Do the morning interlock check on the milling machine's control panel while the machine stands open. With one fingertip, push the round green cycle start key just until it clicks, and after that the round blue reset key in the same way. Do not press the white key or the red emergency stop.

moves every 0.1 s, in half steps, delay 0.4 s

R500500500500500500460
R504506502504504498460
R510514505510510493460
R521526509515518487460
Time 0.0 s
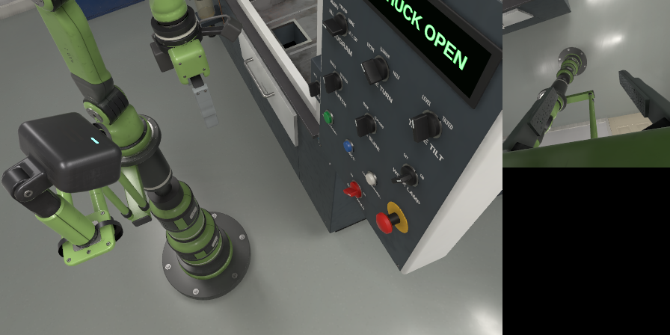C556 R460623367500600500536500407104

R531536512519524483460
R537544514521528483460
R543550517523530482460
R545550517523528480460
R545550517523528480465
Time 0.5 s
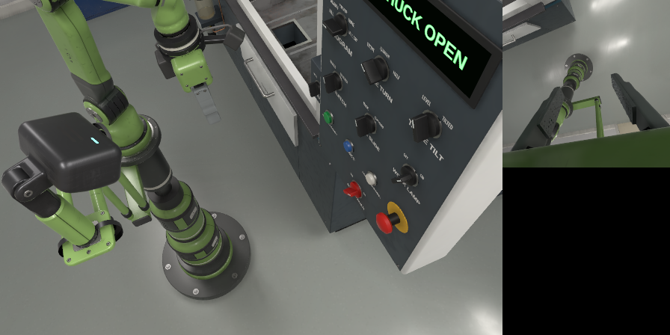C556 R463627369507599507528505404071

R545550517525528480500
R545550517523528480500
R547550517523528480500
R547548517523528480500
R547548517523528480500
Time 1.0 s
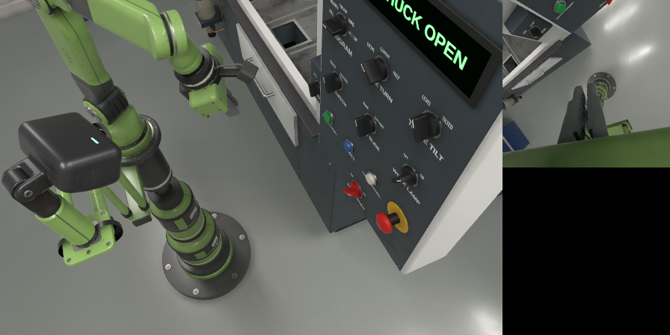C556 R475640373526594523505523403000

R547546519523528480500
R549548521523528480500
R551546519523528480500
R551544519523528480500
R553544521523528480500
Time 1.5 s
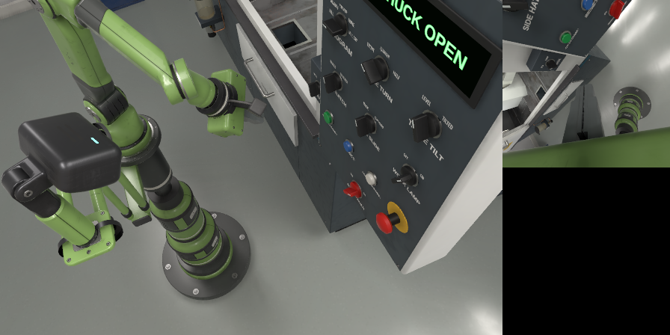C556 R487653377548581532487543411000

R553542521523528480500
R553540521523528480500
R553534521523528480500
R553530521523528480500
R549522519521526481500
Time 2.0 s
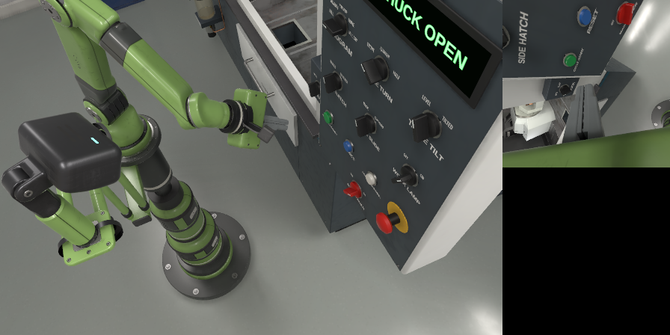C556 R500664382569565532475563427000

R543514515517524483500
R533506512513518485500
R525502508511512489500
R514500505506508494500
R506500504502504498500
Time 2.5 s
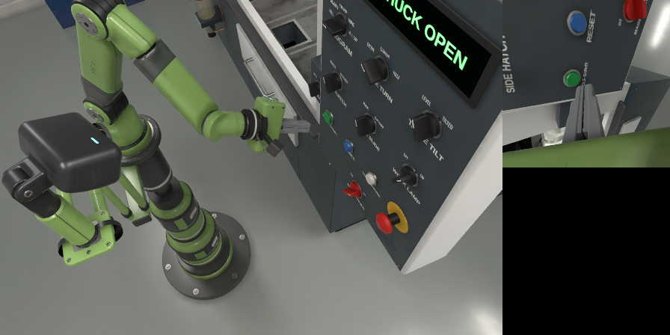C556 R513672387585547524471580448000

hold
R500500500
hold
hold
R504500502
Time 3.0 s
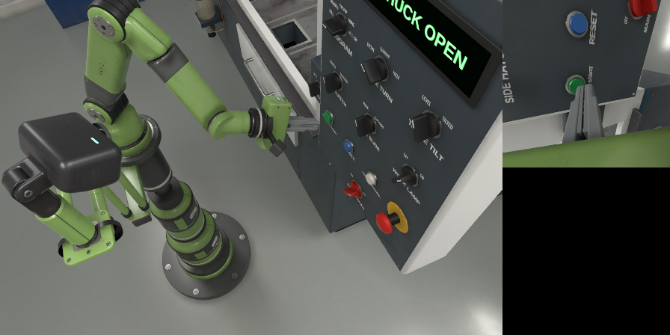C556 R517673388590540519472585456000

R508502503
R510502503
R510502503
R510500503
R510502503
R510502503
R510502503
R510500503
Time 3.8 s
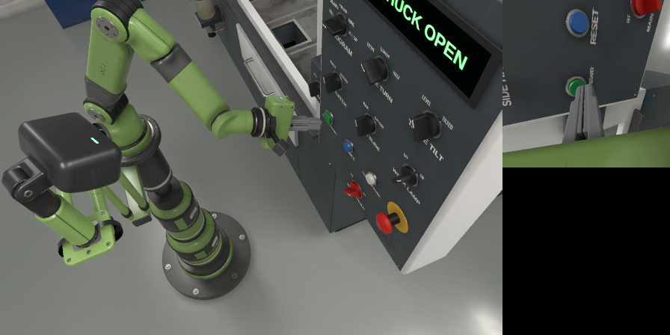C556 R519673389590540519472585456000

R510500503
R508500503
R508502503
hold
R506502502
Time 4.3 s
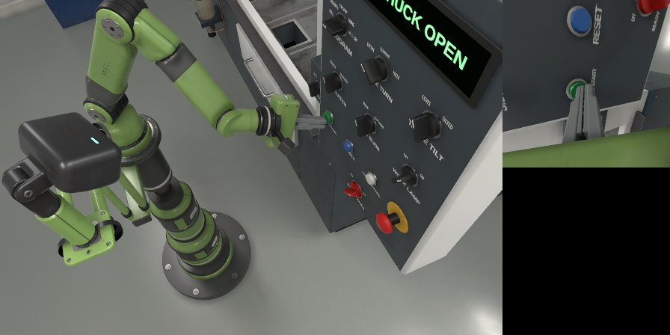C556 R522674390590540519472585456000

hold
hold
R493500492
R483500481
R479500459
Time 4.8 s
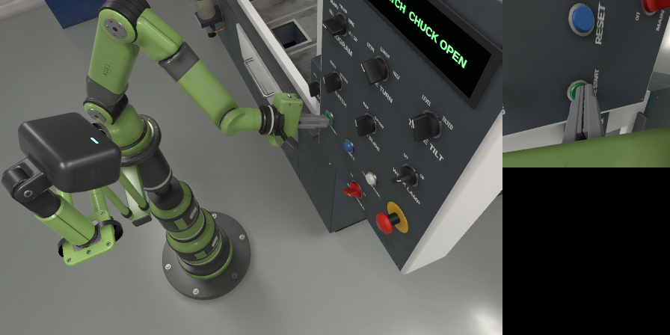C556 R523674390590540519472585456000

R484502439
R499500428
R513500427
R526500436
R533500448
R532500468
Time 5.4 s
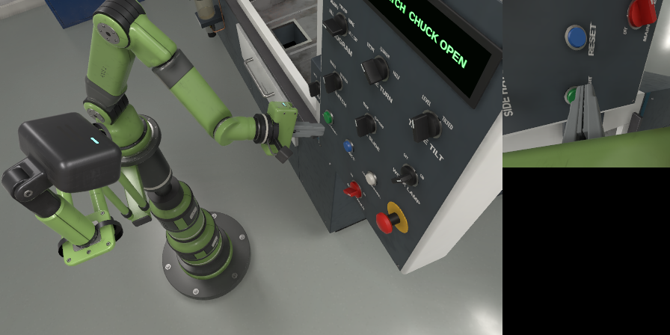C556 R520674383590540519472585456000

R527500486
R516500499
hold
hold
hold
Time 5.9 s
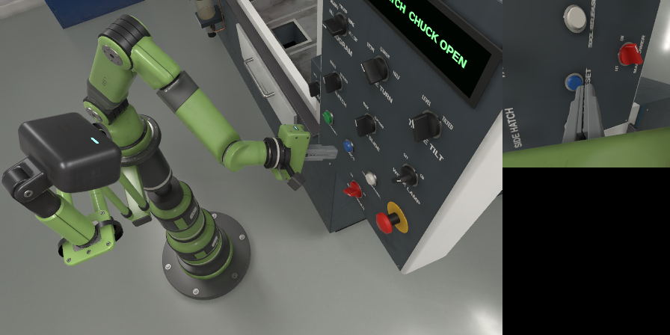C556 R526674368590540520472585456000

R502500500
R506500502
R508500501
R508500503
R508500503
R510500503
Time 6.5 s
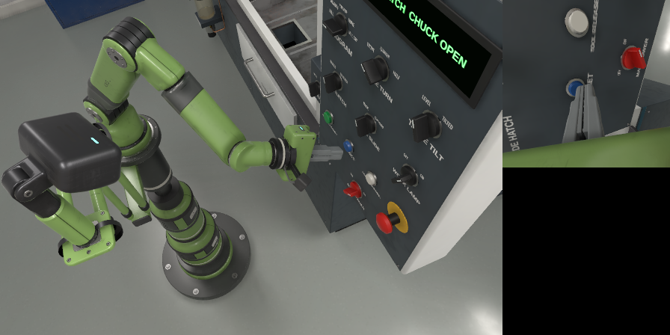C556 R528674368590540519472585456000

R510500503
R508500503
R508500503
hold
R506500504
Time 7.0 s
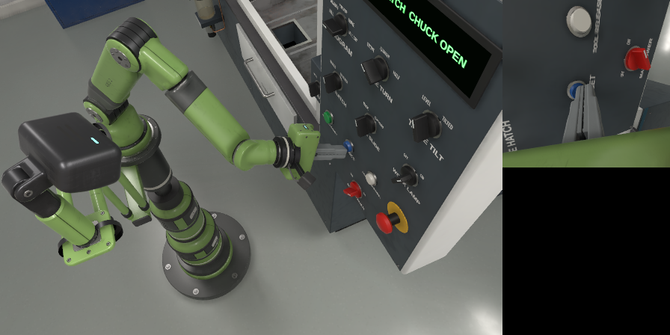C556 R530674369590540519472585456000

hold
hold
R490498497
R473498492
R451492489
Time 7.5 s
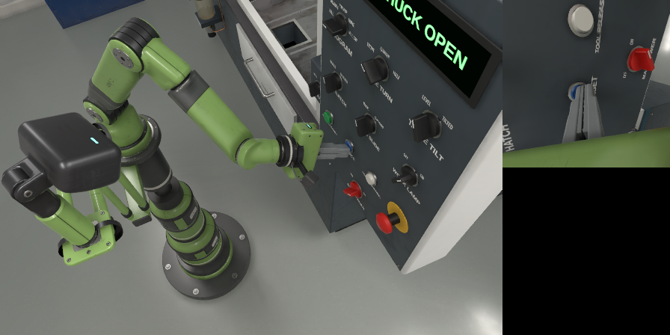C556 R532674369590540519472585456000

R435488490500500500540
R426480495500500500540
R422476501500500500540
R424468509500500500540
R433466516500498500540
R443466518500498500540
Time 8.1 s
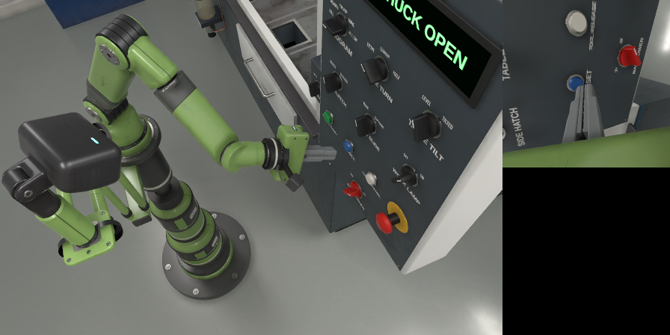C556 R523672367590540519472585456000

R453470517500500500540
R467476516500500500540
R477484512500500502533
R488492507
hold
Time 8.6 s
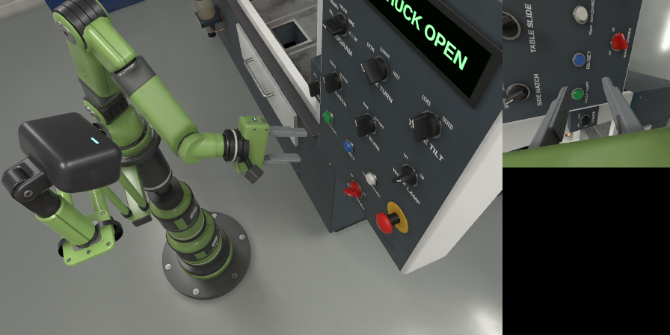C556 R505665370590539519472585455057

hold
hold
hold
hold
hold
